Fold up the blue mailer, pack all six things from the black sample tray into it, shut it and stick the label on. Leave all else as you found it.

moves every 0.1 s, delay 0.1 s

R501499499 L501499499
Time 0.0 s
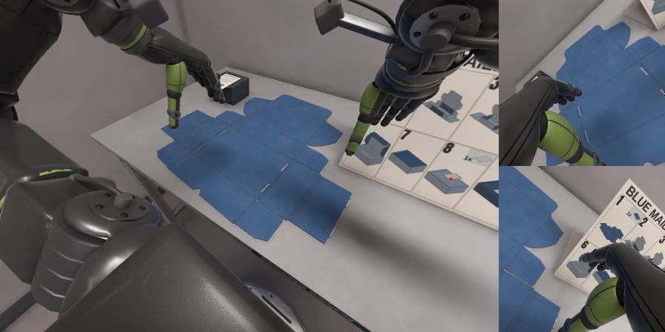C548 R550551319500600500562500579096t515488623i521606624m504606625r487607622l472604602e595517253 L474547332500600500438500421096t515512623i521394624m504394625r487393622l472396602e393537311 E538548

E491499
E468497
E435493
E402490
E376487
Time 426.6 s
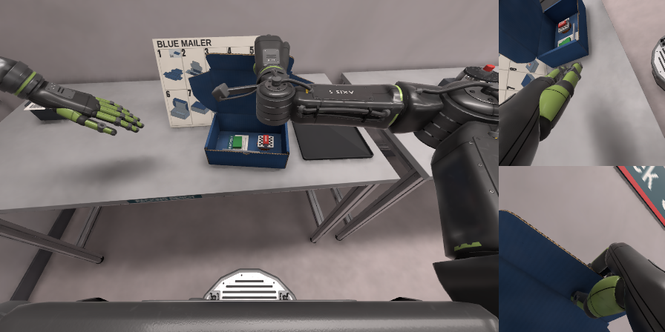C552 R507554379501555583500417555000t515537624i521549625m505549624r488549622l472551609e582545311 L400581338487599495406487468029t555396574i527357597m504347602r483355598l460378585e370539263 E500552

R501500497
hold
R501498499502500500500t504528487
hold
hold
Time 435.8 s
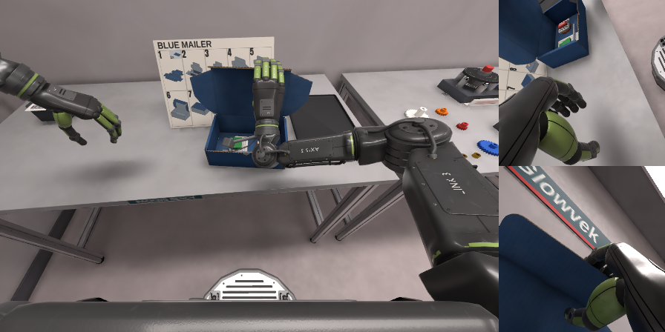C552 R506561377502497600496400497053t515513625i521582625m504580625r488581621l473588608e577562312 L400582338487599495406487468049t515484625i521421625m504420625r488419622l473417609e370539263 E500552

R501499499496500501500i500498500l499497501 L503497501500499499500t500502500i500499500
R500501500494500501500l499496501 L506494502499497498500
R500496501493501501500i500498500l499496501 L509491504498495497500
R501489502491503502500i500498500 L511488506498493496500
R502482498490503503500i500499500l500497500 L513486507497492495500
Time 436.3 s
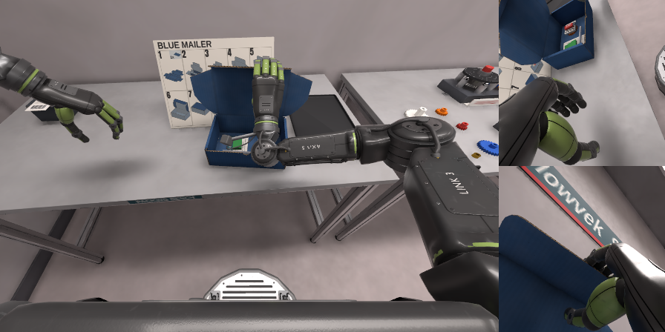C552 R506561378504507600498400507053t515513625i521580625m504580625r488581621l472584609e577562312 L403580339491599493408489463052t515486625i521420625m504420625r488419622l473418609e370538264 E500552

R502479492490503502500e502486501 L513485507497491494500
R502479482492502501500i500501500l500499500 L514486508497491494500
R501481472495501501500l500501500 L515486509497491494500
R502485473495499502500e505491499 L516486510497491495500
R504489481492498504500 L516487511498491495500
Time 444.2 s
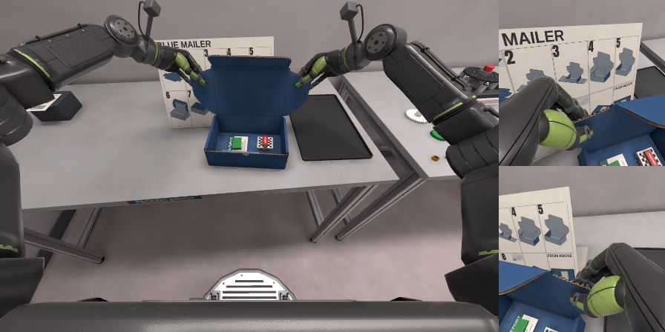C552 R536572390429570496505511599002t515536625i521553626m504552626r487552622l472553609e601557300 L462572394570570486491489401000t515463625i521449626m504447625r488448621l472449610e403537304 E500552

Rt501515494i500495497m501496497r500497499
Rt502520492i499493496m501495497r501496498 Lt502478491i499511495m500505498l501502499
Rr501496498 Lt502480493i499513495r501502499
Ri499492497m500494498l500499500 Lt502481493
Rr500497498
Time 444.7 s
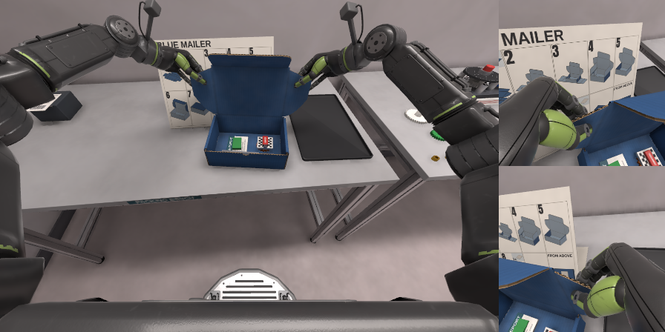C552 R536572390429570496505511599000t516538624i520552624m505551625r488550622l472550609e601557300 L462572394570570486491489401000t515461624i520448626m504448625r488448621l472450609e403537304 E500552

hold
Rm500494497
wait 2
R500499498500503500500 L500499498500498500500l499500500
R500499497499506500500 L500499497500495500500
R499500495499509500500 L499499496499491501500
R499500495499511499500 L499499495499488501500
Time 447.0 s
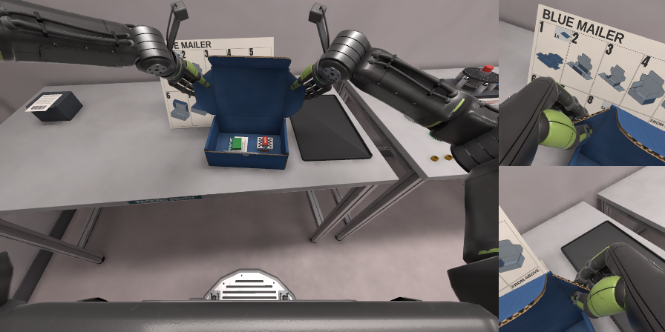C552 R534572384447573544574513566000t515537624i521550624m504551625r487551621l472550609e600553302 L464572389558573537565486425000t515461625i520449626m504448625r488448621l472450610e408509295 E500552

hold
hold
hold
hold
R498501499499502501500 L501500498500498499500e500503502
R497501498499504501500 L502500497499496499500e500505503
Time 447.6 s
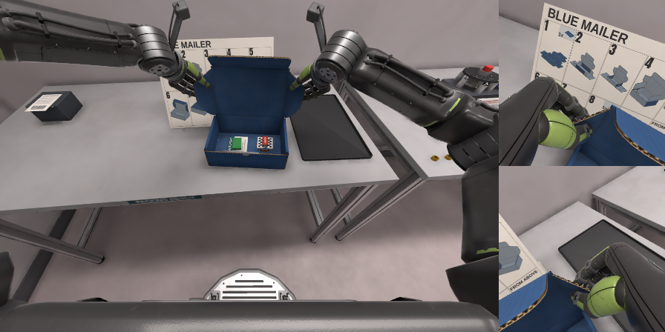C552 R533572384449573545576514563000t515537624i521551624m504551625r487550621l473549609e599553302 L464572388557573538567486427000t515461625i520449626m504448625r488448621l472450610e408510295 E500552

R497501497499505501500 L503500496499494498500
R496501496499507502500 L503500496500492498500t501480492i500511495m501506497r499500500l500502499e501505504
R496501496499509503500i499496498r501496498 L504500495500491498500e499508505
R496501496500509503500 L504500494499491497500e499510506
R495501495500509502500 L504500494499491497500e500510506
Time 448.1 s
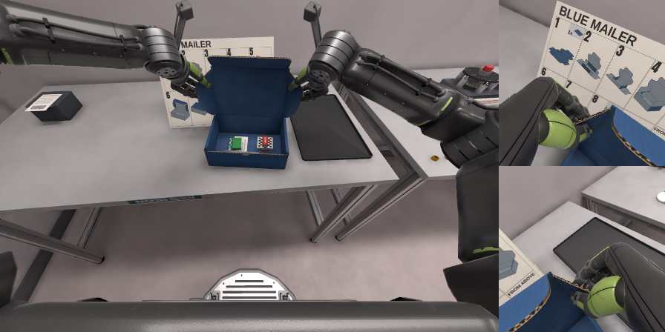C552 R532572383452572551582517554000t515537624i521551624m504551625r487551621l473549609e596553304 L465572387553572545575484436000t515461625i522449626m505448624r487447621l472451609e407512296 E500552

R495502495499509502500 L505500495499491497500e501511507
R496501496499509503500 L505500495500490497500i497510496r501501500e502511508
R496501497499509503500 L505500496500490497500e503511508
R496501496500509503500 L505501495500491497500
R496501495501509503500e491499505 L505502495501491497500
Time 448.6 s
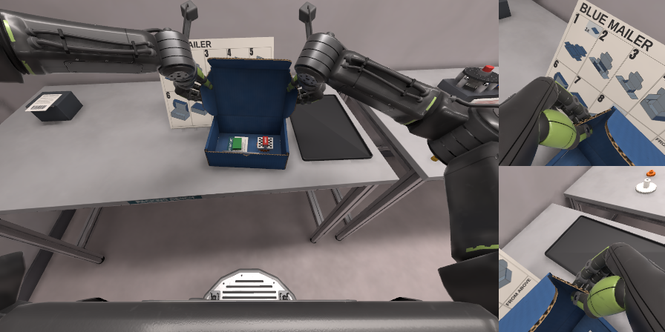C552 R531572381459570559590520538000t515537624i521551624m504551625r487550621l473549609e591553307 L466572385547570554585480452000t515461625i521448626m505448624r488447621l472451609e408518300 E500552

R495501495501509503500 L505502494501491497500e506507507
R495501496501509503500i500497499r501497499 L505502495501491497500e504510508
R495501497502509503500 L506502496502491497500
R496502496502509503500 L506502495501491497500e506510507
R495501497502509503500 L506502496501492496500e504514508
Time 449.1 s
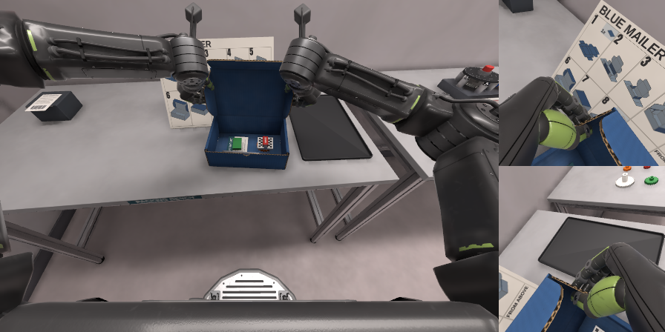C552 R530572380467566567594523524000t515537624i521551624m504552625r488551621l473549609e587552309 L467572383540566563591478465000t515462625i520449626m505448624r488447621l472451609e411520302 E500552

R495501498501508502500 L505502497501493496500e503515508
R496501499501506502500 L505502497501494497500e502518508
R497501499501504502500 L505502497501496498500e501520508
L504502498500498498500
hold
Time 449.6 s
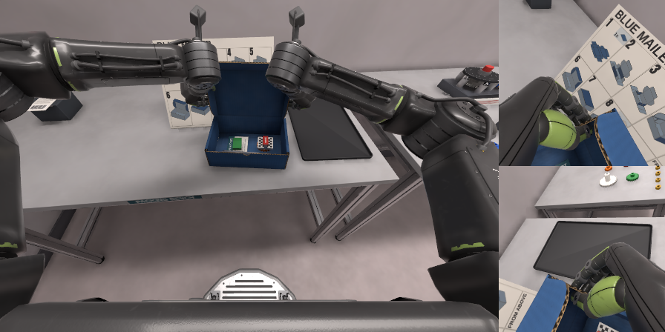C552 R528572379475564573596524512000t515537624i521551624m504552625r488551622l473549609e582553311 L468572382534563570594476476000t515462625i520448626m505447625r488447621l472451609e412528306 E500552

R498500500500500502500
hold
hold
R499501499502499501500 L504502498501501498500e497513502
R499502497503499501500i500497499m501492496r500496498 L503503496503501498500e494522503
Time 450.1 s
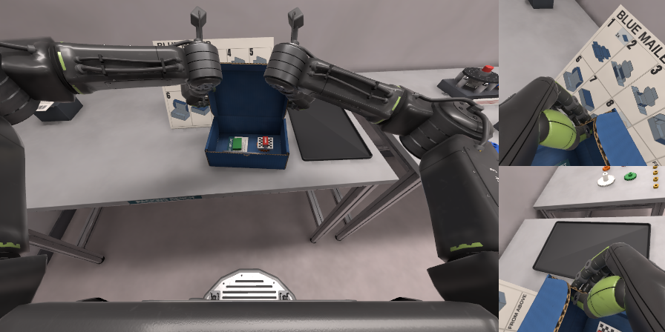C552 R528573379475564573596525511000t515537624i521551624m504552625r488551622l473549609e582553311 L468573382533563570594476477000t515462625i520449626m505447624r488447621l472451609e412529307 E500552

R498503494505499501500 L503504493504501498500e492529503
R498504493506499501500 L502505492506501498500e492534503
R498504492507500501500 L502506491507501498500r500503499l501501500e493536502
R498504492508500501500 L502506492508501498500e493535500
R498505492508499501500e504516497 L502506492508501498500e495533499
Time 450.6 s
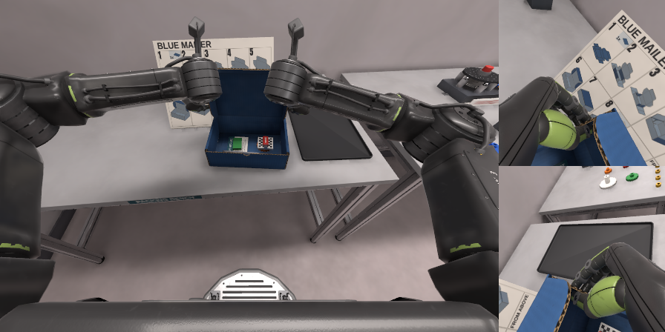C552 R528574376476556579596523513000t515537624i521551624m504552625r487551621l473549609e584555310 L468574379534556575594477475000t515462624i520448626m505447625r488447621l472450609e408543308 E500552

R498505492508499501500e503521497 L503506492507501498500e496531498
R498505493508499501500e501522496 L503506492507501499500e497529498
R498506492508499501500e501523496 L502506491508501499500e497527496
R498506493508499501500e501522495 L502506491508501498500e497526495
R499506493508499501500e501523494 L502506491508501498500e498527495
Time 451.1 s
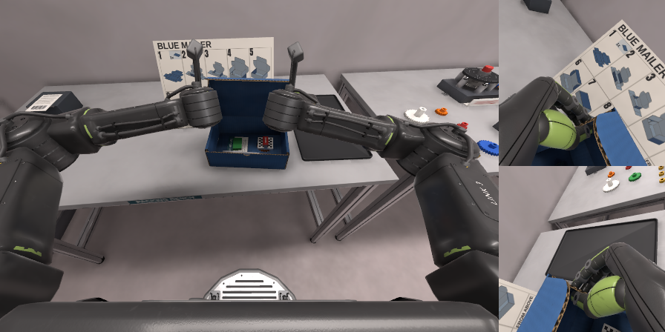C552 R528575372476544587597520517000t515537624i521551624m504552625r487551621l473549609e585564309 L468575375534544583594481471000t515462624i520448626m505447625r487447621l472450610e405558307 E500552

R499506493508499501500e501522494 L502506492508501498500e499525494
R498507493508499501500e500521494 L502507492508501498500e499525494
R498507494507499501500e500519494 L502506493507501498500e499522493
R498507495506499500500e500518493 L502505494506501499500e500519494
R498506496505499500500 L502504495506501499500
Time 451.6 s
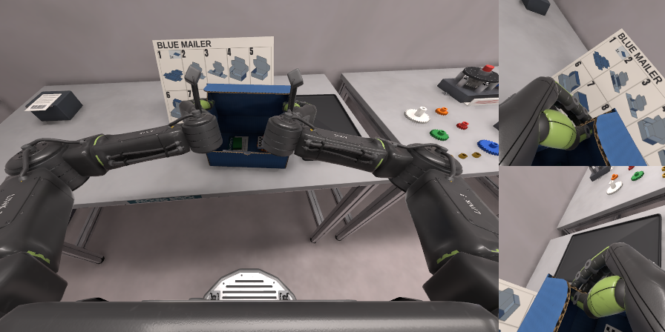C552 R528578368476531592597517520000t515537624i521551624m504552625r487551621l473549609e585575306 L468578371535531588594484469000t515462624i520448626m505447625r487447621l472450610e404570304 E500552

R498505497504499501500e500511495 L503503496504501498500t502480493i500510496l499501499e500513495
R498503498 L503502498502501498500
hold
hold
hold
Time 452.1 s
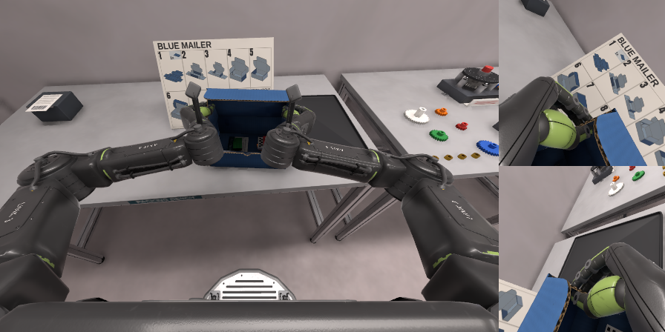C552 R528580367476526594597515520000t515537624i521551624m504552625r487551621l473549609e585580304 L468580370535526590594485468000t515462625i521448626m505447625r487447621l471450609e404576302 E500552

hold
R498502499501498501500 L503501499501501499500
R498504498503498500500e500510496 L503502498503501499500e500509496
R498506496505499500500 L503504496505502499500e499516493
R498507495506499501500e500517492 L502506495506502499500e499519491
R499507495507499501500e500520490 L502507495507501499500e500521490
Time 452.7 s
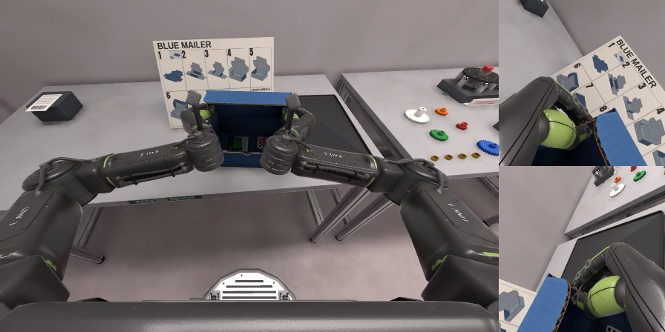C552 R528581366477520595597514521000t515537624i521551624m504552625r487551621l473549609e585582303 L468581369535520592594487467000t515462625i521448626m505447625r487447621l471450609e404579300 E500552

R499507494507499500500e500520489 L502507495507501499500e501522488
R498508494507498500500e500520488 L502508495508502498500e501523486
R498508494508498500500e499521487 L502508495508502498500i499509497r501504498l501502500e501524485
R498508494508499500500t502518493i499497499m501491495r501495498e498522486 L502509495508501499500e503525484
R497508494508499500500e497521485 L503508495508501499500e504525483
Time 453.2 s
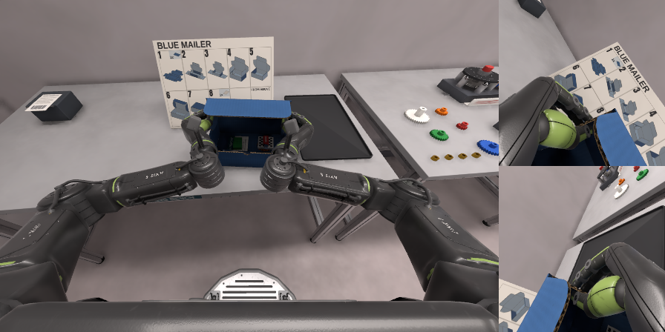C552 R527584363476507597597509523000t515537624i521552624m504552625r487551621l473549609e585592297 L468584366535507593593491465000t515462625i522448626m505447625r488447621l472450610e405591294 E500552

R498508495507499501500e498521484 L503508495507501499500e505524483
R498507496506498501500e498520483 L503507496506501499500e505522483
R499505496505498500500e498517485 L502506497505502499500e504518485
R499504497504499500500 L502504498504502499500e503513488
R499502498503499500500e499507494
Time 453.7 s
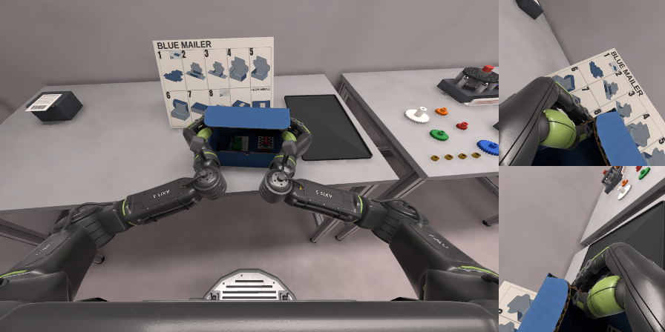C552 R527587361476496597597506524000t515538624i521552624m504553625r487551622l473549609e584603289 L468587364535496594593495465000t515462625i522448626m505447625r488447621l472450610e407602285 E500552

hold
R499500499 L502500499500501500500
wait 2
Rt501509497i500498499m500495498r501497499 Lt501490497i499505498m500504498r500502499l500501500
Rt501500500i500499500m500499500r500499500 Lt500501500i500501500m500501500r500501500l500500501
Rt500498500i500502500m500502500r500502500l500502500 Lt500502500i500498500m500498500r500498500l500497500
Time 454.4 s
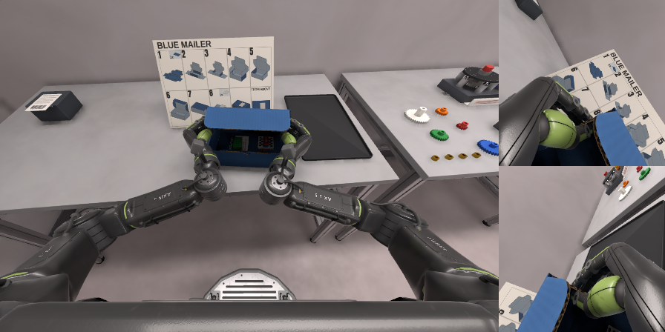C552 R527587360476494597597506524000t516537624i521552624m504553625r487552622l473549609e583604288 L468587364535494594594495465000t515462625i522448626m505447625r488447621l472450610e408604284 E500552

Rt500496500i500504500m500505500r500505500l499504500 Lt500504500i500495500m500496500r500496500l500496499
Rt500490500i500513500m500511500r499513501l500513500 Lt500509499i500487500m500490500r500489500l500486499
Rt499482500i500520500m500523499r500527500l499525500 Lt500520499i500476498m500480500r500476500l499474499
Rt499486500i500519500r500523498 Lt500515499i499479498m500479499r500477499l500476499
Ri500511500m500511500r501512498l500511500 Lt500509500i499489499m499487500r500488500l501488500
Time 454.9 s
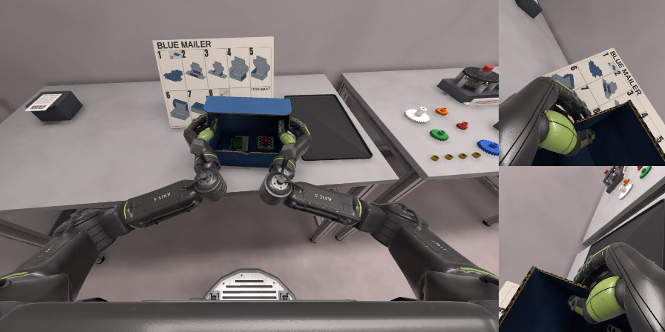C552 R527587360475494597597506525023t516527624i521565625m504565625r487566623l472562610e583604288 L468587364536494593593495464022t515473624i522435626m505436625r487435622l472436610e407604284 E500552

Rr501500500l501507500 Li499499500m499497500r500499500l501496500
Ri500500501m500499501 Li500502501
Rl500503500 Lr500502500
Rr500499500
R499498494 L500499495e500504495
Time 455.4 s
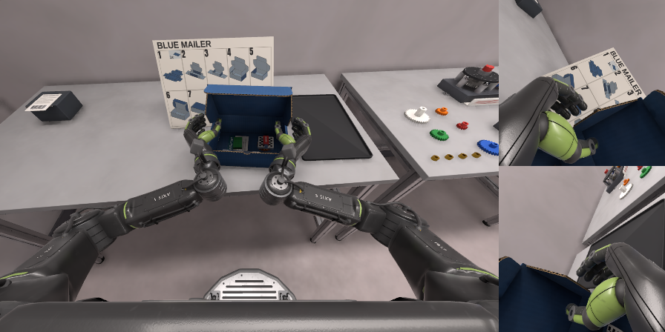C552 R527587360475494597597506525042t515518624i521575626m504576625r488576622l473578610e583604288 L468587364536495593593495464042t515482624i521424625m504424625r487424621l473422610e407604284 E500552

R498497485e497510490 L499498485e501510487
R498497479e495517483 L499497478e501514482
R499497477e496517481 L498496477e502515481
R502498478e498515481 L496495479e501514481
R505498479e500514479 L493495480e498512479
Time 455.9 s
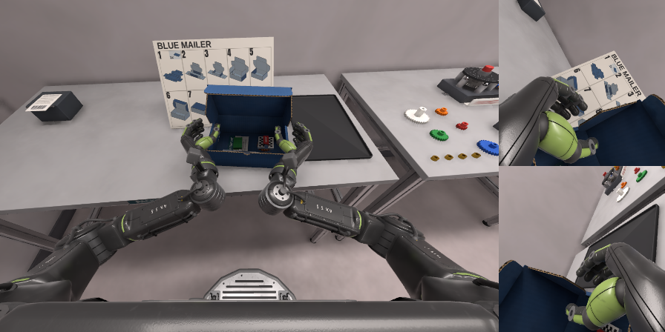C552 R526587353475494597597506525042t515518624i521575626m504576626r488576622l473578610e582610282 L468587357536495593593495464042t515482624i521425626m504424625r487424621l473422609e408610277 E500552

R510497484499499499500e505511479 L492496485e496509481
R516495493498498497500e513505481 L492497492500501500500e495505486
R523493501496496495500e521499482 L491497498499501501500
R529490505493494493500e530493483 L489496500499502502500e490498491
R529488507492492490500 L486495500499502503500e488499488
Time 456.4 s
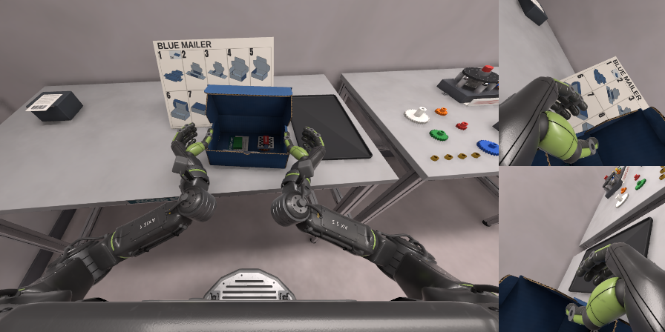C552 R535585347470501596596502529042t515518624i521575626m504576626r488576622l473578610e591613269 L463585351537496593593496462042t515482624i521425626m504424625r487424621l473422609e404613268 E500552

R523487509491490489500 L484495500498502503500e488499486
R518487512490490489500 L483494500498502503500e488498486
R515488514490491489500 L483494500498503503500e488497486
R513488515490491488500 L484494500497503504500
R511487516490490488500 L486495500497503504500
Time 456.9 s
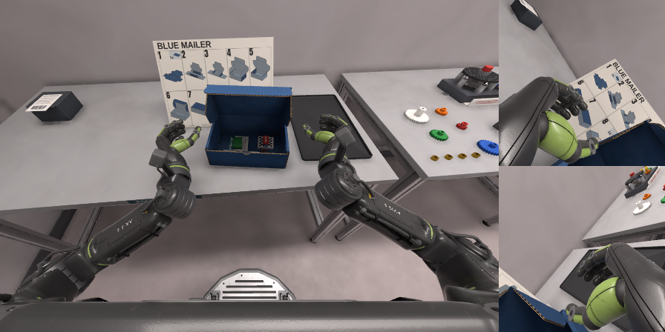C552 R545580353458523588589491545042t515518624i521575626m504576626r488576622l473578610e606601270 L455583351541501591591499459042t515482624i521425626m504424625r487424621l473422609e399612262 E500552

R509487516490490489500 L487496500497504504500
R507487513490491489500 L489496500497504505500
R503485509490490489500 L489495500497504505500
R500482506490490488500 L488495500496504504500
R497480505490490488500 L488495500496504504500
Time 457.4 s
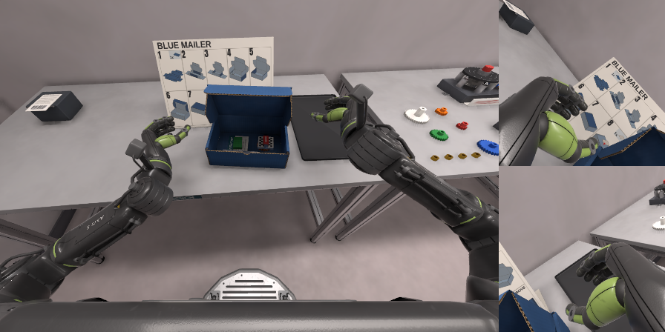C552 R549574360450548572576483563042t515518624i521575626m504576626r488576622l473578610e614585274 L448581351547510587588504452042t515482624i521425626m504424625r487424621l473422609e388604259 E500552

R495479505489491489500 L489495500497504505500
R494479504489491489500 L489494501497503505500
R493479503490490488500 L490494501497504505500
R492479502490490488500 L490494500497504505500
R490480502490490489500 L490495500497504504500
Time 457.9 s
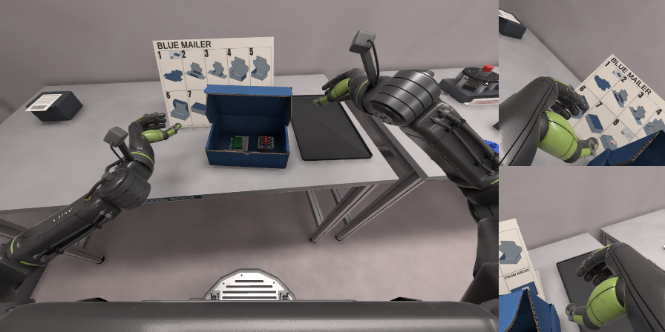C552 R546564362452571552559482579042t515518624i521575626m504576626r488576622l473578610e613573285 L443579352552521583583508445042t515482624i521425626m504424625r487424621l473422609e379593257 E500552

R488481501490490489500e488473521 L490495500496504504500
R487483501490490489500 L489495500496504505500
R483485500491490489500 L490495500497504505500
R477489498490490489500 L491495500497503505500
R472490496490491488500 L492494501497503505500
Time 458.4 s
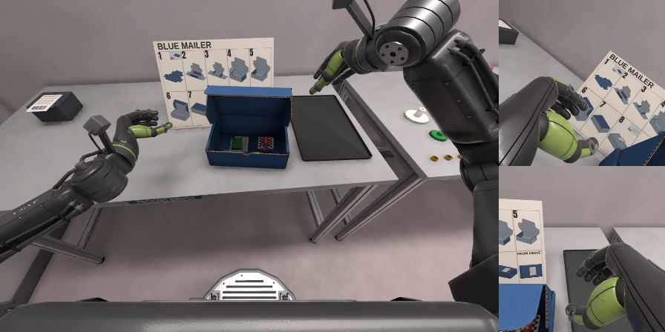C552 R539557362462588528539488591042t515518624i521575626m504576626r488576622l473578610e605561297 L437578352556531577578511438042t515482624i521425626m504424625r487424621l473422609e372581254 E500552

R467490494491491488500e468474524 L492495501497504504500
R463491493491490489500e468470520 L492495501497504504500e496490497
R462493492490490489500e468466516 L493494501496504505500e494481496
R461495492491491489500e468464512 L494494500496504505500
R460498493492492490500e466464509 L493494500497504505500
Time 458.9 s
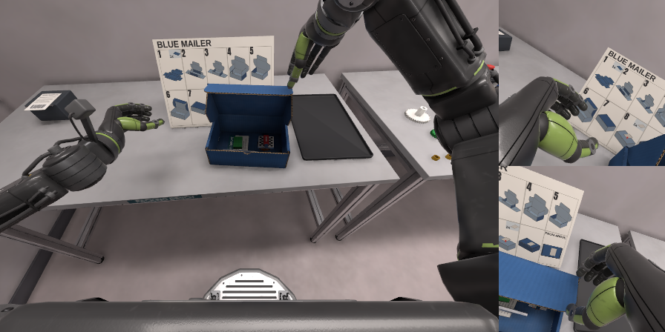C552 R522552359480598504520500598042t515518624i521575626m504576626r488576622l473578610e588545309 L433576353558540570572513432042t515482624i521425626m504424625r487424621l473422609e368571251 E500552

R460504493492492491500e465469507 L494497500497504504500
R462504493493493493500e466474505 L494494500497503504500
R468506495495495494500 L496496500497503504500
R477506497496496496500e474491503 L498497500498503503500
R486503498498497498500
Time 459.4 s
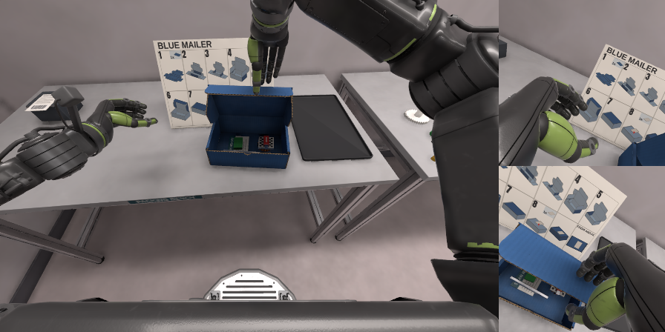C552 R501554355497599488508512599042t515518624i521575626m504576626r488576622l473578610e570530312 L430574353559549564567515427042t515482624i521425626m504424625r487424621l473422609e366563249 E500552

R496500498499499499500
hold
L501498499
hold
R500499499
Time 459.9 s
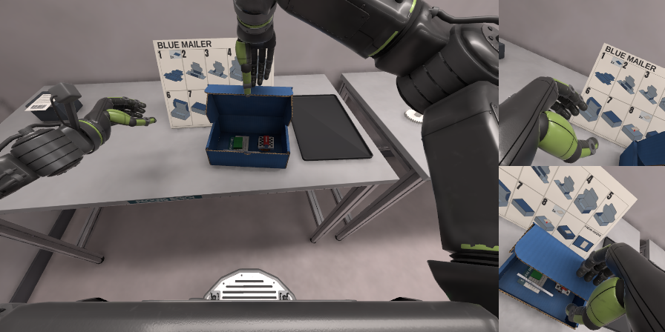C552 R498555355500599486506514599042t515518624i521575626m504576626r488576622l473578610e566528313 L429574353560550563565515426042t515482624i521425626m504424625r487424621l473422609e366562249 E500552

Rt500494501i500506500m500506500r500506500l500506500
R502499502t500482501i500518500m500517500r500517500l500514499e500495499
R503499505499500500500t501475500i500524500m500524500r500521500l500521495
R502499506498500501500t500480499m500520500r500517499e498495499
R501500505498500501500i500509499m500511499r500511500l500510496
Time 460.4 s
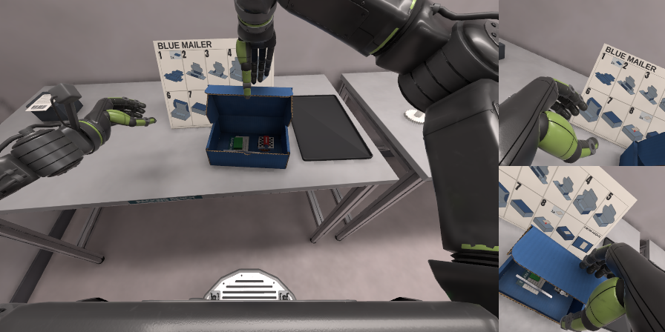C552 R498555356499599485506515599083t515498625i521596626m504596626r488594622l472596607e566527312 L429574353560550563565515426042t515482624i521425626m504424625r487424621l473422609e366562249 E500552

R501499505498500500500i500504499r500506500
R501499504e496497499
R502500505498500500500
R502499505
R501500505498500500500
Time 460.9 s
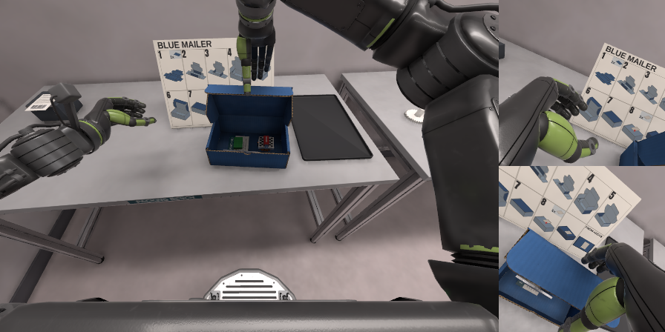C552 R498555360499598481506519598096t514492624i521602625m504602625r488602622l472602604e564526312 L429574353560550563565515426042t515482624i521425626m504424625r487424621l473422609e366562249 E500552

R501500505498500500500
R502500505498500501500
R502500505497500501500
R502500505497500500500
R502500505498500500500
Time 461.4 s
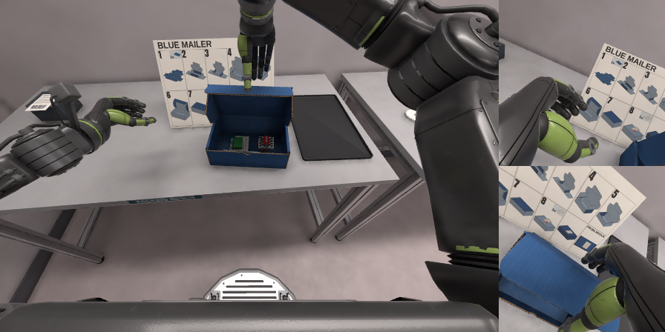C552 R498556363499597476506524597096t514492624i521602625m504602625r488602622l472602604e561526313 L429574353560550563565515426042t515482624i521425626m504424625r487424621l473422609e366562249 E500552

R502501505497500500500
R502501505495500500500
R501502504495500501500
R500503502494500501500
R501503500494500501500
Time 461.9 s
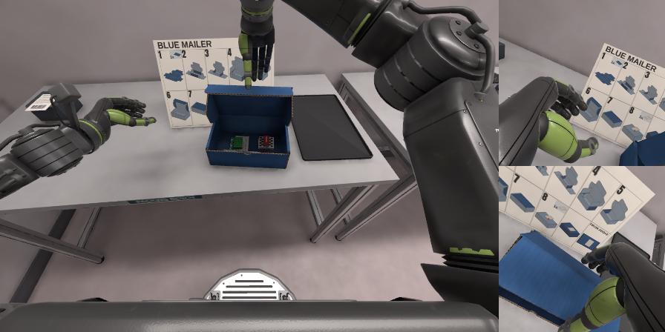C552 R498557366498595468505532595096t514492624i521602625m504602625r488602622l472602604e557527313 L429574353560550563565515426042t515482624i521425626m504424625r487424621l473422609e366562249 E500552

R501504498494500500500
R501504497494500500500
R501504497496500500500
R501504497497500500500
R501504496498500500500
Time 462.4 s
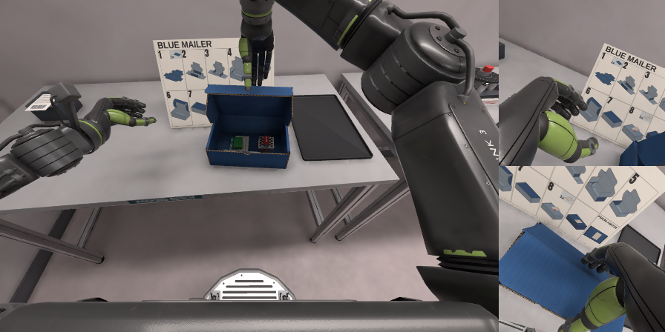C552 R498560365498591458505542591096t514492624i521602625m504602625r488602622l472602604e553529314 L429574353560550563565515426042t515482624i521425626m504424625r487424621l473422609e366562249 E500552

R501504496498500501500
R501504496
R501504496
R501504495
R501504495
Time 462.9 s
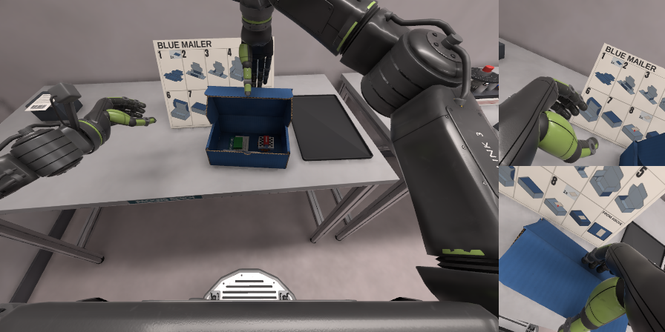C552 R498562363497590456505544590096t514492624i521603625m504603625r488602622l472602604e554530314 L429574353560550563565515426042t515482624i521425626m504424625r487424621l473422609e366562249 E500552

R501505495501500500500m500500501
R501505496i500499501
R501505496
R501505495
R501505495500500500500
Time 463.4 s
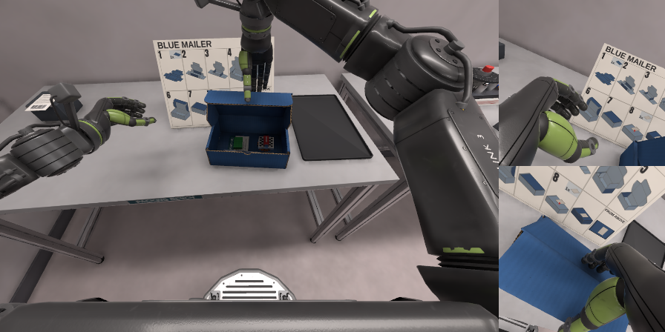C552 R498565361497590457505543590096t514492624i521602625m504603626r488602622l472602604e557533315 L429574353560550563565515426042t515482624i521425626m504424625r487424621l473422609e366562249 E500552

R501505496
R501505498501500500500m500499500e502500500
R501505498
R501504497
R501505497501500500500
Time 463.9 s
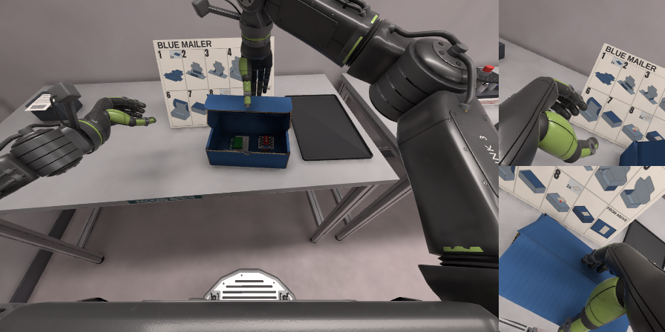C552 R498568360498591459505542591095t514492624i521602625m504602626r488602622l472602604e559533315 L429574353560550563565515426042t515482624i521425626m504424625r487424621l473422609e366562249 E500552

R501505498
R502505499501500500500m500500499
R502505499501500500500
R502505498501500500500
R502505498501500500500m500501500
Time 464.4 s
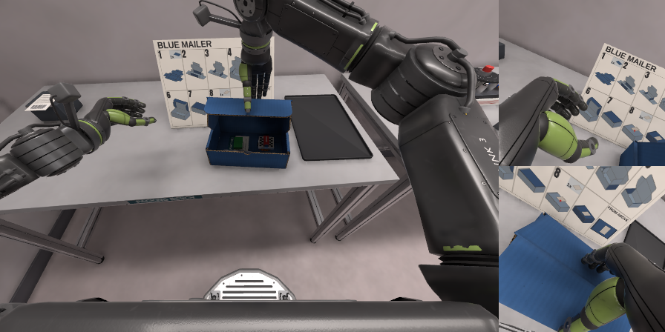C552 R498571360498592461505539592095t514492624i521602625m504602625r488602622l472602604e560535315 L429574353560550563565515426042t515482624i521425626m504424625r487424621l473422609e366562249 E500552

R502506498501500500500
R501506498501500500500
R501505498501500500500m499500501
R502505498502500500500
R501506498503500500500
